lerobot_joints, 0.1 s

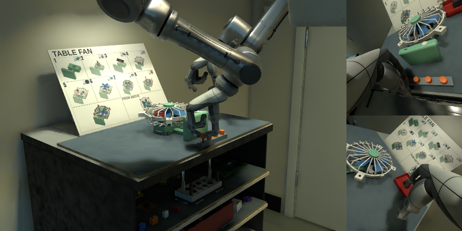R joints 80 57 -122 99 9 -13 93, 647 -196 113, 0 1 -100, 79 61 1, 22, tips 15 24 122, 17 78 123, 7 47 80, -11 44 71. L joints 74 14 -116 114 45 -96 167, 449 -4 37, 0 0 -100, -80 -60 0, 2, tips 17 -37 122, 19 -63 124, 7 -48 72, -10 -44 64. Torso joints 836. Camera -245 675 346, 75 -62 -25, -64 -77 -2
{"right_j1.pos": 79.8, "right_j2.pos": 56.8, "right_j3.pos": -121.6, "right_j4.pos": 98.8, "right_j5.pos": 8.6, "right_j6.pos": -13.4, "right_j7.pos": 92.8, "right_grip.pos": 22, "right_thumb_x.pos": 15.3, "right_thumb_y.pos": 23.7, "right_thumb_z.pos": 121.8, "right_index_x.pos": 17.0, "right_index_y.pos": 77.8, "right_index_z.pos": 123.2, "right_middle_x.pos": 6.9, "right_middle_y.pos": 46.8, "right_middle_z.pos": 79.7, "right_ring_x.pos": -10.6, "right_ring_y.pos": 43.7, "right_ring_z.pos": 71.2, "left_j1.pos": 74.4, "left_j2.pos": 14.1, "left_j3.pos": -116.4, "left_j4.pos": 113.8, "left_j5.pos": 44.6, "left_j6.pos": -96.4, "left_j7.pos": 167.4, "left_grip.pos": 2, "left_thumb_x.pos": 17.5, "left_thumb_y.pos": -37.1, "left_thumb_z.pos": 122.0, "left_index_x.pos": 19.2, "left_index_y.pos": -62.9, "left_index_z.pos": 123.7, "left_middle_x.pos": 6.7, "left_middle_y.pos": -47.7, "left_middle_z.pos": 72.2, "left_ring_x.pos": -10.4, "left_ring_y.pos": -44.5, "left_ring_z.pos": 63.9, "t1.pos": 835.7}

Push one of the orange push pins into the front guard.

{"right_j1.pos": 80.0, "right_j2.pos": 56.9, "right_j3.pos": -121.7, "right_j4.pos": 98.9, "right_j5.pos": 8.6, "right_j6.pos": -13.4, "right_j7.pos": 92.8, "right_grip.pos": 22, "right_thumb_x.pos": 15.5, "right_thumb_y.pos": 23.6, "right_thumb_z.pos": 121.9, "right_index_x.pos": 17.0, "right_index_y.pos": 77.9, "right_index_z.pos": 123.2, "right_middle_x.pos": 6.9, "right_middle_y.pos": 46.9, "right_middle_z.pos": 79.4, "right_ring_x.pos": -10.6, "right_ring_y.pos": 43.7, "right_ring_z.pos": 71.3, "left_j1.pos": 76.4, "left_j2.pos": 15.5, "left_j3.pos": -114.3, "left_j4.pos": 117.3, "left_j5.pos": 46.7, "left_j6.pos": -98.4, "left_j7.pos": 167.5, "left_grip.pos": 0, "left_thumb_x.pos": 17.4, "left_thumb_y.pos": -40.7, "left_thumb_z.pos": 121.2, "left_index_x.pos": 19.7, "left_index_y.pos": -59.5, "left_index_z.pos": 122.3, "left_middle_x.pos": 6.7, "left_middle_y.pos": -47.7, "left_middle_z.pos": 72.1, "left_ring_x.pos": -10.4, "left_ring_y.pos": -44.5, "left_ring_z.pos": 63.8, "t1.pos": 834.5}
